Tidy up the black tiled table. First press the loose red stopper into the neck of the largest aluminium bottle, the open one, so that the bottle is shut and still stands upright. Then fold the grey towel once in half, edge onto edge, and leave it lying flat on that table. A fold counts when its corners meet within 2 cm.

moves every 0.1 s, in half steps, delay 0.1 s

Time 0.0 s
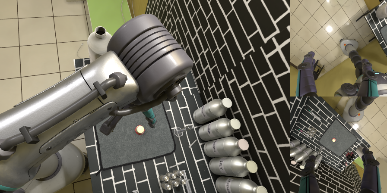C567 R508575274500600500414500550083t500450596i508549597m492549597e465546241 L388582345500600500586500450083t500550596i508451597m492451597e348561314

hold
R502508501500504500500t500504500i500496500m500496500 L506502496500498496500t500496500i500504500m500504500
R506520502500512500500t500507500i500493500m500493500 L516508493497498490500t500493500i500507500m500507500
R509538504500524500500t500510500i500490500m500490500 L532516485495494481500t500490500i500510500m500510500
R515560506500538500500t500511500i500489500m500489500 L549524475492490471500t500489500i500511500m500511500
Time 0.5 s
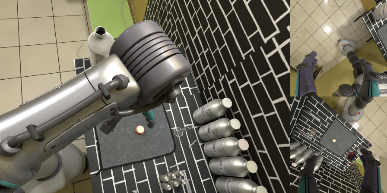C567 R509578274500600500417500556078t500455596i508544597m492544597e465546242 L391583344505600499587495451078t500545596i508456597m492456597e347562314

R520574508500546500500t500509500i500489500m500489500 L562530469492490462500t500490500i500510500m500510500e480524511
R522580509500548500500t500507500i500496500m500496500 L567534467489488457500i500504500m500504500e479540524
R522582509500550500500t500505500i500496500m500496500 L569534468488488456500t500497500e479542524
R520582508500550500500t500502501i500497500m500497500 L567534467489488457500t500493501i500510500m500510500e482534517
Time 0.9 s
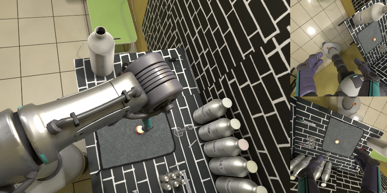C567 R513595276500600500440500580058t500465596i508534597m492534597e466547246 L405590337534594493585467460058t500535596i508465597m492465597e344567317

R521582506501550498500t500516499i500483498m500483498 L569534463489486457500t500505500i500501500m500501500
R523582507501550498500t500497500i500499500m500499500 L571536464489486457500t500502500i500501500m500501500
R522580509500550500500t500499499i500501500m500501500 L572536466490488455500t500500499i500500499m500500499
R522580509500550500500t500494499 L571536468490488455500t500498499i500499499m500499499
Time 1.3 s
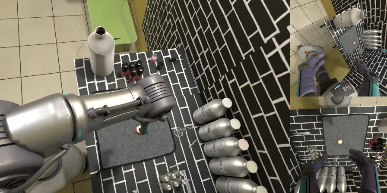C567 R518613278500600500475500597043t500472597i508526597m492526597e470551253 L421598329562578492573438471056t500536597i508468597m492468597e341573320

R520582508500550500500 L570536466489486457500i500499500m500499500
R520582508500550500500e528542542 L573536465489486457500
R520576508500546500500e526544536 L568532465491490458500e555448492
R519566507500540500500e526540528 L559528466489494463500e587408466
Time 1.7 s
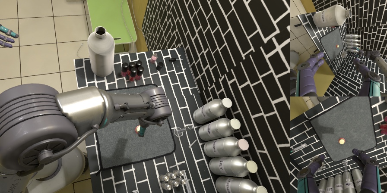C567 R522628280500600500508500600052t500468596i508530597m492530597e476559262 L435605323582557494555418482054t500533596i508467597m492467597e345574323

R515560506503538499500e523538522 L551524471490492466500e612410459
R517566507503540499500 L556526473492488462500e628450476
R519576507500544500500 L566532475491486458500
R519578507500538500500 L570534472491486458500
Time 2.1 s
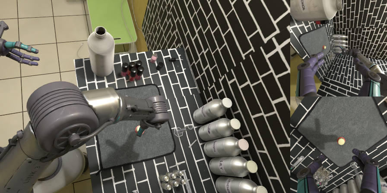C567 R526645281500600500542500591052t500468596i508531597m492531597e482568267 L450612315596529497528404492055t500533596i508467597m492467597e367558316

R513574505500528500500 L567532469492486460500
R506556502500516500500 L549524475493490469500
R502536501 L530514484496494479500
R500518500 L515506491496498488500
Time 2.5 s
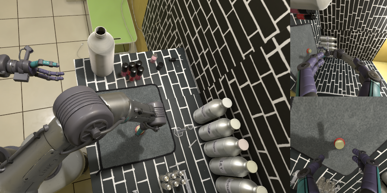C567 R528659282500600500558500582052t500468596i508531597m492531597e487580271 L462618310600504504504400499055t500533596i508467597m492467597e391568321

R500508500
L501500498
hold
hold
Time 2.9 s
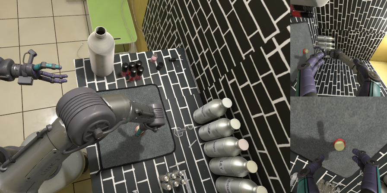C567 R528661282500600500558500582052t500468596i508531597m492531597e488582271 L463618309600500504500400500055t500533596i508467597m492467597e394572322

R499510502t500501500
R501524503
R501538503
R501546503
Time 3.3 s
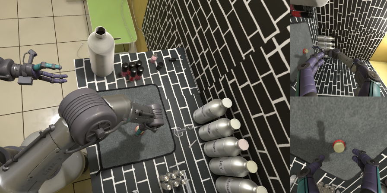C567 R529665283500600500557500582051t500468596i508531597m492531597e489583271 L463618309600500504500400500055t500533596i508467597m492467597e394572322

R502542501
R502532501
R500522500
R498514499
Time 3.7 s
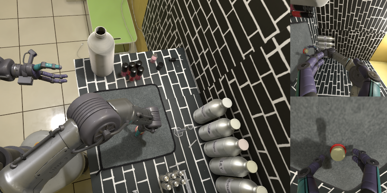C567 R529673283500600500557500582051t500469596i508531597m492531597e491590272 L463618309600500504500400500055t500533596i508467597m492467597e394572322

R500506500
R500502500
hold
Rt500501500i500499500m500499500
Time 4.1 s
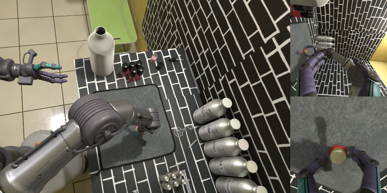C567 R529675283500600500558500582051t500469596i508531597m492531597e492592272 L463618309600500504500400500055t500533596i508467597m492467597e394572322

Rt500504500i500495500m500495500
hold
Rt500504500
Rt500503500i500495500m500495500
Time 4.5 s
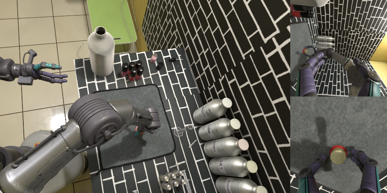C567 R529675283500600500557500582044t500472596i508527597m492527597e492592272 L463618309600500504500400500055t500533596i508467597m492467597e394572322

Rt500505500i500495500m500495500
Ri500495500m500495500
Rt500505500i500495500m500495500
Rt500505500i500495500m500495500
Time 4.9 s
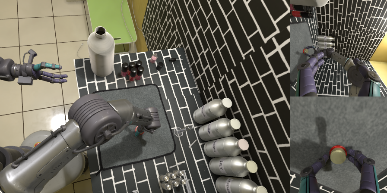C567 R529675283500600500557500582035t500476596i508522597m492522597e492592272 L463618309600500504500400500055t500533596i508467597m492467597e394572322

Rt500505500i500494500m500494500
Rt500505500i500494500m500494500
Rt500503500i500494500m500494500
Rt500499500i500496500m500499500
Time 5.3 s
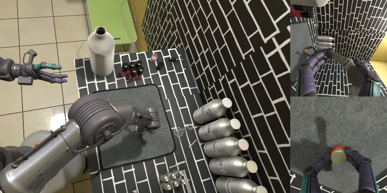C567 R529675283500600500557500582026t500480596i508517597m492518597e492592272 L463618309600500504500400500055t500533596i508467597m492467597e394572322

Rt500507498i500495498m500494498
Rt500515495i500491496m500490496
Rt500518494i500490496m500488496
Rt500514496i500493498m500491497
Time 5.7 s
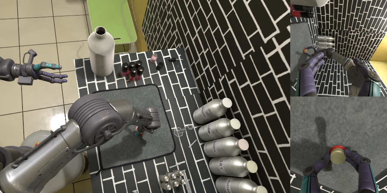C567 R529675283500600500557500582024t500481596i508515597m492517597e492592272 L463618309600500504500400500055t500533596i508467597m492467597e394572322

R500498500t500512496i500492498m500490497
R500488500 L502498501
R497474501502500501500 L503498499
R492456503506500507500 L505500498
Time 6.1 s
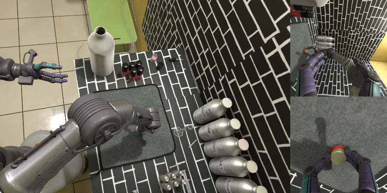C567 R529673283500600500558500582024t500481596i508515597m492517597e492591272 L464618309600500504500400500055t500533596i508467597m492467597e394572322

R486444507511500515500 L507500499
R477442514517500526500e505460476 L509500499
R469444518524500536500e512468470 L512500498
R466448521527500539500 L514500497
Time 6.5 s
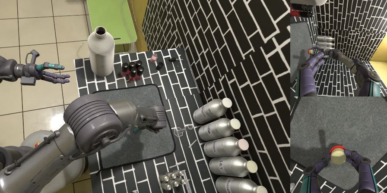C567 R526663285489599508558500582024t500481596i508515597m492517597e492583268 L465618309600500504500400500055t500533596i508467597m492467597e395572322

R466448521527500539500 L517498496
R466448521527500539500 L519498497
R466450521527500539500 L521500496
R466450521527500539500 L523500496
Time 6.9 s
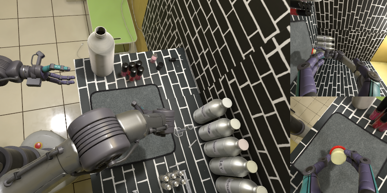C567 R517650291458586530558500582024t500481596i508515597m492517597e495578261 L469618308600500504500400500055t500533596i508467597m492467597e397572321

R465448523527500539500 L523500496
R463450522527500539500 L523500496
R463450522527500539500 L523498496
R463450522529500540500 L520498497
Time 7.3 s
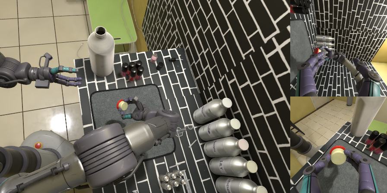C567 R509639296436562545558500582024t500481596i508515597m492517597e499577254 L475618308600500504500400500055t500533596i508467597m492467597e401574320

R464450520529500540500 L516500498
R463450522527500539500e507506488 L514500497
R463452522527500539500e505506493 L514500497
R465454523526500536500 L510500497
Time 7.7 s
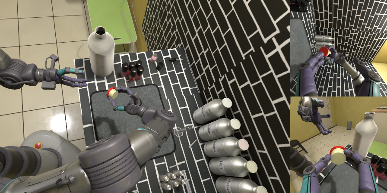C567 R500627301422530555557500582024t500481596i508515597m492517597e501578250 L478618307600500504500400500055t500533596i508467597m492467597e403574318

R468456520525500534500 L507498499
R475468514517500526500 L504498500
R484480508510500517500 L503500499
R492490503
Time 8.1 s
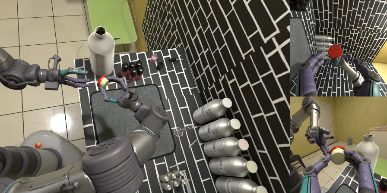C567 R495619304418504557557500582023t500481596i508515597m492517597e502580249 L480618307600500504500400500055t500533596i508467597m492467597e404575318

R497496501503500503500
L500498500
hold
hold
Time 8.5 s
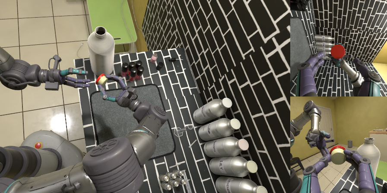C567 R494618305418499557557500582023t500481596i508515597m492517597e503580249 L480618307600500504500400500055t500533596i508467597m492467597e404575318

hold
L504500500t500498500i500503500m500503500
L511500500t500496500
L519500501t500499500i500501500m500501500
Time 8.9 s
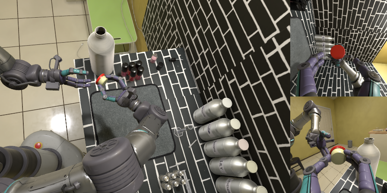C567 R494618305418499558558500582023t500481596i508515597m492517597e503580249 L480618307600500504500400500054t500533596i508467597m492467597e405575318

L525500502t500499500i500501500m500501500
L529500503t500495500i500504500m500504500
L529500503t500501500i500500499m500500499
L522500500t500496500i500504500m500504500
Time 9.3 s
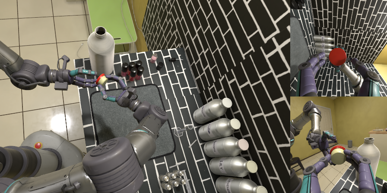C567 R494618305418500558558500582023t500481596i508515597m492517597e503580249 L487618307600500504500400500047t500529596i508471597m492471597e407577316

L513500501t500502500i500499500m500499500
L506500500
Li500498500m500498500
hold
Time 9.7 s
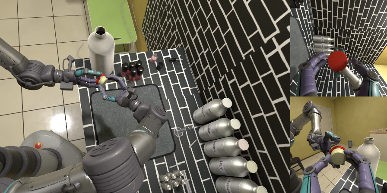C567 R494618305418500557557500582023t500481596i508515597m492517597e503580249 L489618308600500504500400500048t500530596i508471597m492471597e409578316

Lt500498500i500502500m500502500
Lt500495500i500505500m500505500
hold
Lt500495500i500505500m500505500
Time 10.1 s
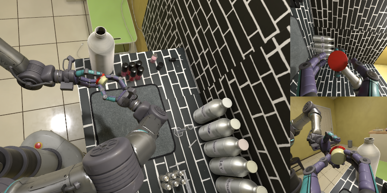C567 R494618305418500558557500582023t500481596i508515597m492517597e503580249 L489618308600500504500400500046t500529596i508472597m492472597e409578316

Lt500495500i500505500m500505500
Lt500495500i500505500m500505500
Lt500495500i500505500m500505500
Lt500495500i500505500m500501500
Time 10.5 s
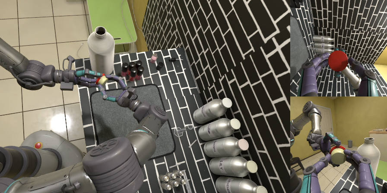C567 R494618305418500557557500582023t500481596i508515597m492517597e503580249 L489618308600500504500400500034t500523596i508477597m492477597e409578316

Lt500497499i500502499m500502499
Lt500493498i500505499m500506499
Lt500489497i500509498m500510498
Lt500488497
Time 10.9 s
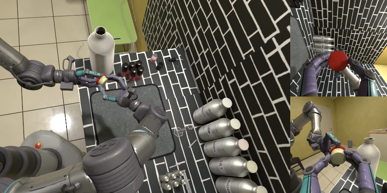C567 R494618305418500557557500582023t500481596i508515597m492517597e503580249 L489618308600500504500400500033t500522596i508478597m492477597e409578316

Li500510498m500510498
hold
hold
Rt500506499i500496499m500495499 Lt500488497
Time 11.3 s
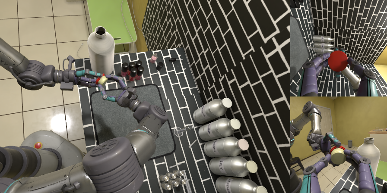C567 R494618305418500557557500582023t500481596i508515597m492517597e503580249 L489618308600500504500400500031t500521596i508479597m492479597e409578316

Rt500501500i500499500m500499500
Rt500499500i500501500m500501500
Ri500501500
Rt500499500i500501500m500501500
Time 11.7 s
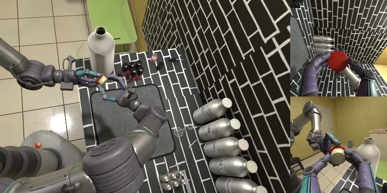C567 R494618305418500558558500582026t500479596i508516597m492518597e503580249 L489618308600500504500400500031t500521596i508479597m492479597e409578316

Ri500502500m500501500
Rt500495500i500505500m500505500
Rt500494500i500509500m500507500
hold
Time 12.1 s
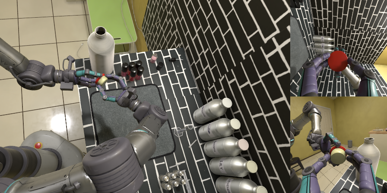C567 R494618305418500558558500582031t500477596i508518597m492520597e503580249 L489618308600500504500400500031t500521596i508479597m492479596e409578316

hold
Rt500500499
Rt500501500
hold
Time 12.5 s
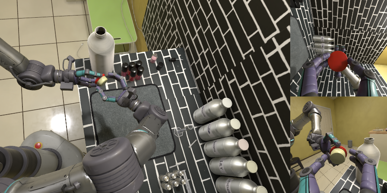C567 R494618305418500558558500582041t500473596i508525597m492525597e503580249 L489618308600500504500400500031t500521596i508479597m492480596e409578316

hold
R509500493t500497500i500504500m500503500 L497498501
R522500483t500495500i500505500m500505500 L494498504
R540500471498502499500 L490500509502500501500
